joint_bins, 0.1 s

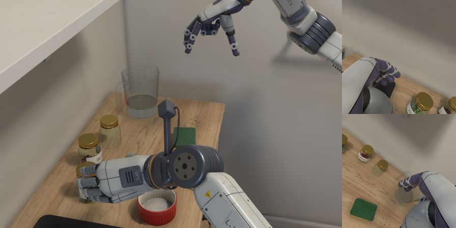R joints 115 27 -66 74 -106 104 -138, 605 -154 302, 0 0 -100, 100 0 0, 96, tips 15 -12 123, 24 105 124, 6 106 125, -10 41 66, -22 39 60. L joints 88 41 -69 84 52 -55 103, 761 179 169, 50 -65 -57, -80 -60 -3, 82, tips 15 2 124, 21 -95 125, 4 -95 125, -12 -96 122, -28 -96 106. Torso joints 455. Camera 508 717 656, 19 -83 -53, -97 -22 0

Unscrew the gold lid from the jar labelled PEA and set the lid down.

128 128 128 128 128 128 128 255 128 128 128 128 128 128 128 128 128 128 128 128 128 128 128 123 120 128 119 120 134 134 218 128 128 128 128 128 128 128 128 128 128 128 128 128 128 128 128
